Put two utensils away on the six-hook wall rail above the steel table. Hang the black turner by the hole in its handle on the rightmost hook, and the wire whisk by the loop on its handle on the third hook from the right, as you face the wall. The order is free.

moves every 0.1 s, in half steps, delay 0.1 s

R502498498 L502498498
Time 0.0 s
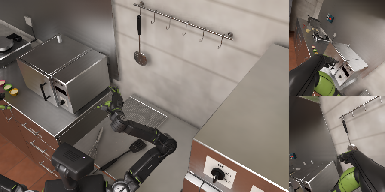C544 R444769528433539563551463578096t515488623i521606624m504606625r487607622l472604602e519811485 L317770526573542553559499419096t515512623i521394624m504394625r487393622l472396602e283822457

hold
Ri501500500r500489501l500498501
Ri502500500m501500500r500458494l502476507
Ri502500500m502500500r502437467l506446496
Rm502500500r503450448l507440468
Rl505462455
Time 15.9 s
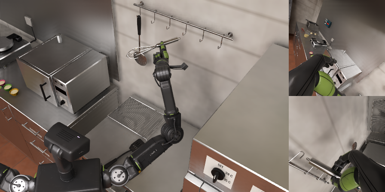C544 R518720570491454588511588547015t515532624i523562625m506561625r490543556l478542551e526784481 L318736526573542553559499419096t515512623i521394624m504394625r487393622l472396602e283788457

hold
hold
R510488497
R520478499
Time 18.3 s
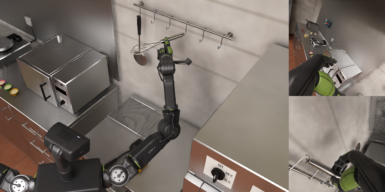C544 R524719577493455589510589545015t515532624i523561625m507561625r490543556l478542551e522781485 L318736526573542553559499419096t515512623i521394624m504394625r487393622l472396602e283788457

hold
hold
R500504498501502492500
R504514501501504478500
R506524503502506468500
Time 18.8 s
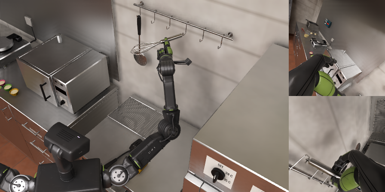C544 R524720577492455589512588546015t515532624i523561625m507561625r490543556l478542551e523782484 L317736526573542553559499419096t515512623i521394624m504394625r487393622l472396602e283788457

R510526501503504466500
R512526502503504466500
R514524502503504466500
R514522504503504466500
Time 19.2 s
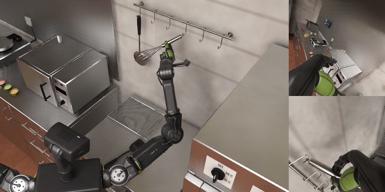C544 R525726578484456589535581546015t515532624i523561625m507561625r490543556l478542551e526787482 L318736526573542553559499419096t515512623i521394624m504394625r487393622l472396602e283788457

R514520502503504466500t504525491i499486495m498485493
R516522502501504466500
R518520502501504466500
R518518502503504466500
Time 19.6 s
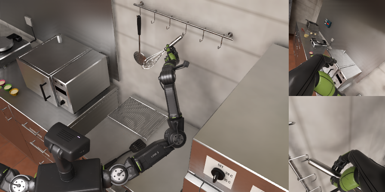C544 R529731579476460589556568546015t516532624i525561625m506561625r490543556l478542551e530792479 L318736526573542553559499419096t515512623i521394624m504394625r487393622l472396602e283788457

R522516505503504464500
R522512505501504466500
R524510503501506466500t503526490i497488496m500487494
R526510504503506466500
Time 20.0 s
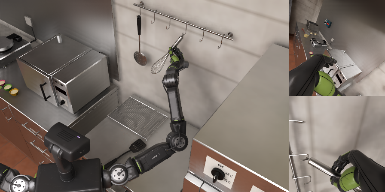C544 R534735580469466589574550545015t516531624i525561625m505560625r490543556l478542551e532795477 L318736526573542553559499419096t515512623i521394624m504394625r487393622l472396602e283788457

R526508504503504466500
R528506502503504466500
R528504502503504466500
R528504502503504466500
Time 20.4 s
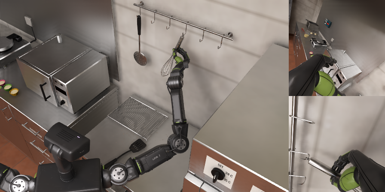C544 R539738582464473589586528543015t516532624i524561625m506561625r490543556l478542551e533798475 L318736526573542553559499419096t515512623i521394624m504394625r487393622l472396602e283788457

R526502502501504466500
R520500499502504474500
R510500497
R502498498
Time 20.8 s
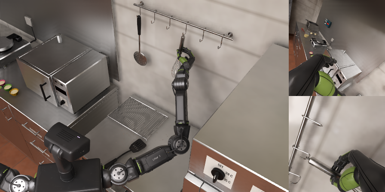C544 R545739583461481590591506541015t516532624i524561625m506561625r490543556l478542551e534799474 L318736526573542553559499419096t515512623i521394624m504394625r487393622l472396602e283788457

hold
hold
R499500496t501513496i499493498m500493497
Rt501500500i500499500m500499500
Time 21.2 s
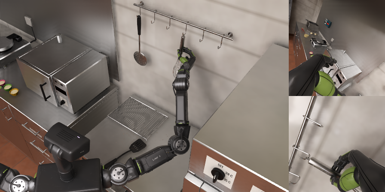C544 R545739583461481590591505541015t516532624i524561625m506561625r490543556l478542551e534799474 L318736526573542553559499419096t515512623i521394624m504394625r487393622l472396602e283788457

Rt500498500i500502500m500502500
Rt500496500i500504500m500504500
R499498496t499491500i500511500m500511500r500499502l500499501
Rt499490500i499511500m500512500r500498506l501498505
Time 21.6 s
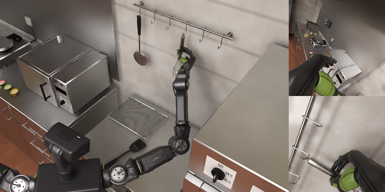C544 R545739583461481590591505541020t517528624i524564625m506563625r490543556l478542551e534799474 L318736526573542553559499419096t515512623i521394624m504394625r487393622l472396602e283788457

Rt499493500i499507500m500508500r500499504l500499503
R499496492t499498500r500497504l501498505
R500496486r500498504l500499504
R501498480r500499504
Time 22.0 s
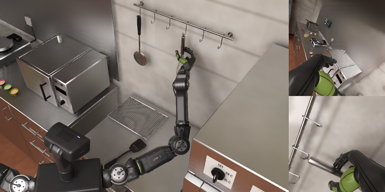C544 R545739582461481590591505541040t515520624i524574626m506574626r490541561l478540555e534799474 L318736526573542553559499419096t515512623i521394624m504394625r487393622l472396602e283788457

R501502464r500500502l500500502
R501504448r500500502
R502504442r500500501
R502506444
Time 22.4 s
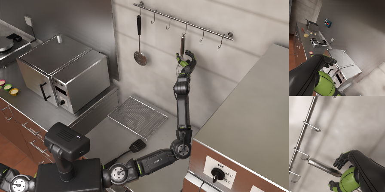C544 R546740575461481590591505540039t515520624i524574626m506574626r490540565l478539559e537802468 L318736526573542553559499419096t515512623i521394624m504394625r487393622l472396602e283788457

R502504456
R500502472
R498500486
hold
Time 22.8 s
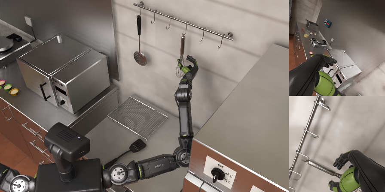C544 R547742566461481590591505540039t515520624i524574626m506574626r490540566l478539559e539805461 L318736526573542553559499419096t515512623i521394624m504394625r487393622l472396602e283788457

hold
hold
hold
Rt500496501i500505501m500496498
Rt500487502i497515502m499483487
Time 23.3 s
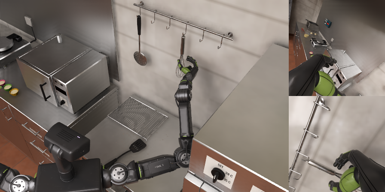C544 R547742566461481590591505541039t515520624i524574626m506574625r490540566l478539559e539805461 L318736526573542553559499419096t515512623i521394624m504394625r487393622l472396602e283788457

Rt500476500i495522500m499471467
Rt500474498i495525497m500476459
Rt500481497i494517496m501489466
Rm501497485
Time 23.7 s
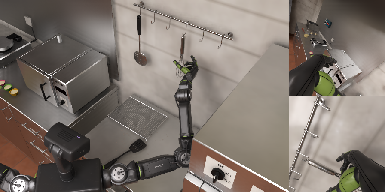C544 R547742566461481590591505541064t515493625i518601625m505544586r490540566l478539559e539805461 L318736526573542553559499419096t515512623i521394624m504394625r487393622l472396602e283788457

Rm501499494
Rm500500497
Rm500501497
hold
hold
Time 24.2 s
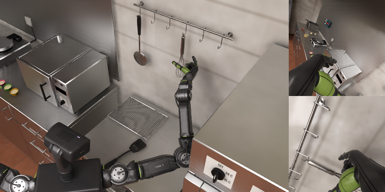C544 R547742566461481590591505541072t515488623i515606623m506544574r490540566l478539559e539805461 L318736526573542553559499419096t515512623i521394624m504394625r487393622l472396602e283788457

hold
R497498495t500501500i500498501
R484504498497494506500t500511501i500481502
R470512500494486515500t500513501i500482502
R452522499489478523500t500515501i500487500
R436532499486472528500t500513500i500490499
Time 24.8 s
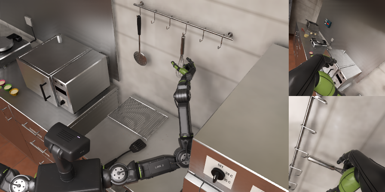C544 R542744566456481588587514547052t515499624i515588626m506544574r490540566l478539559e539805461 L318736526573542553559499419096t515512623i521394624m504394625r487393622l472396602e283788457

R421540499483468532500t500513500i500489500
R411548498479464535500t500513500i500489500
R411554500479462537500t500510500i500495500
R415558504478462539500t500502500i500496500
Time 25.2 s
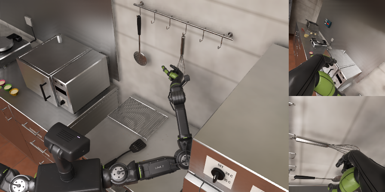C544 R524754566441479578567541562030t515515624i515576625m506544574r490540566l478539559e540807459 L318736526573542553559499419096t515512623i521394624m504394625r487393622l472396602e283788457

R422560511480464542500t500502500i500498500
R429562514480468544500i500498500
R433564517479470546500t501510499i501490499m500500498r500501499l501500499
R437564517477474547500t500503500i500496500m500500499r500501500l501500500
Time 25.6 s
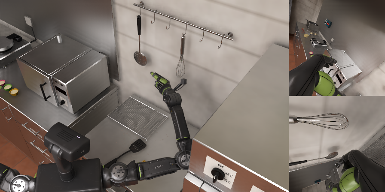C544 R506767568431469565531568566026t515518624i515574625m506544574r490540566l478539559e540808458 L318736526573542553559499419096t515512623i521394624m504394625r487393622l472396602e283788457

R439564518476478545500t500499500i500502500m500500501r500500501
R437564517474478545500t499497500l500500501
R435562517472480544500t500498500m500500501
R437562517470484544500
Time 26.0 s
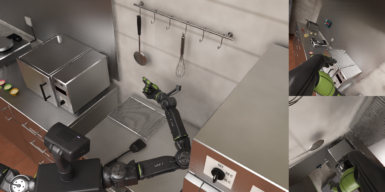C544 R493781573433456560494584554024t515520624i515573625m506544575r490540566l479539559e540809461 L318736526573542553559499419096t515512623i521394624m504394625r487393622l472396602e283788457

R437562517468486544500e493498523 Le500500500
R437558515466486544500
R440554514464488543500
R442558512462492541500
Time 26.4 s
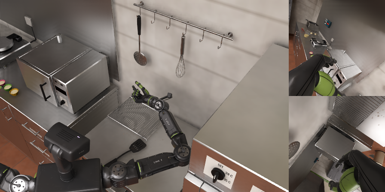C544 R479794577442451566460587529024t515520624i515574625m506544575r490540566l479539560e538809466 L318736526573542553559499419096t515512623i521394624m504394625r487393622l472396602e283788457

R444556510460494541500
R447554507458494539500
R447552505458496539500
R449548501459498537500
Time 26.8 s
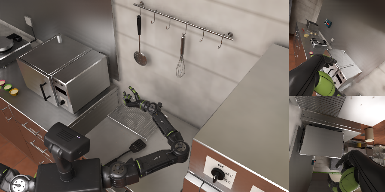C544 R468807580453458578434575501024t515520624i515574625m506544575r490540566l479539560e536811472 L317736526573542553559499419096t515512623i521394624m504394625r487393622l472396602e283788457

R448548499457502536500
R450546497457506536500
R450546493459512537500
R453546489461520535500
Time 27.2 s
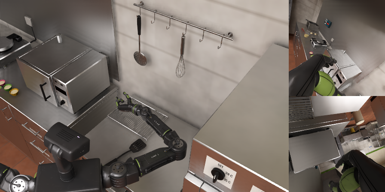C544 R457819581466475590415550482024t515520624i515574625m506544575r490540566l479539560e533813478 L317736526573542553559499419096t515512623i521394624m504394625r487393622l472396602e283788457

R462540483463528531500
R469534475464532529500
R481534465462532527500
R492536458460530525500e500486500
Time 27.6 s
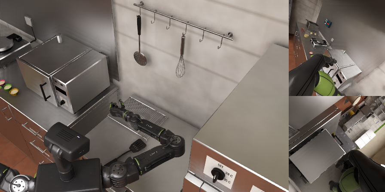C544 R449829577490497599403524491024t515520624i515574625m506544575r490540566l479539560e532811481 L317736526573542553559499419096t515512623i521394624m504394625r487393622l472396602e283788457

R496536455456524526500e503490494
R496536453452518526500
R496530453452514526500
R497530451450512527500
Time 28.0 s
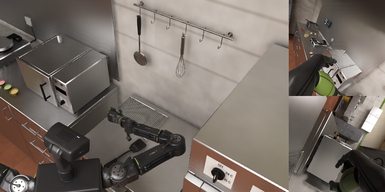C544 R449839568504531595400503503024t515520624i515574625m506544575r490540566l479539560e532808480 L317736526573542553559499419096t515512623i521394624m504394625r487393622l472396602e283788457

R501530450450512527500
R503528448452512526500
R505528446452514526500
R507528447450516525500
